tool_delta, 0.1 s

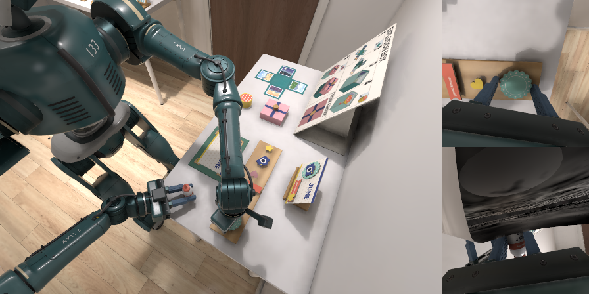R -105 603 220, 90 27 33, -34 0 94, 29. L 20 607 142, 0 100 0, -66 0 -75, 66. Base. Camera 634, -1 84 54, 100 2 0

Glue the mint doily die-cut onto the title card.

R500500500500500500499 L500500500500500500494 B500500500
